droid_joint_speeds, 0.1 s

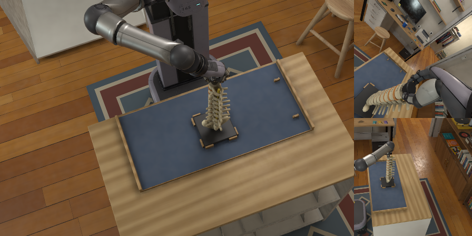R joints 133 42 61 93 -36 -63 -43, 476 -51 1165, -1 -2 -100, 15 99 -2, 22, tips 13 23 104, 20 57 105, 6 58 105, -9 34 51. Torso joints 806. Base. Camera 1182 -319 2475, -43 8 -90, 33 94 -7

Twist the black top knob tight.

[1.16, -0.58, -1.12, 0.68, -0.70, 0.92, 2.70, 0.91, 0.000, 0.000, 0.000, 0.000, 0.000, 0.000, 0.000, 0.000, 0.000, 0.000, 0.000, 0.000, 0.000, 0.000, 0.000, 0.00]
